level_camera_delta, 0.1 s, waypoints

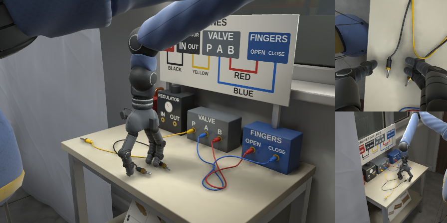R -80 422 837, -4 100 -3, 64 5 77, 71, tips 0 -48 176, 15 46 178, -15 46 178. Camera 447, 0 29 96, 100 1 0

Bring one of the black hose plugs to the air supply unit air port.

R497502495503499498492t500505493i500495493m500496493
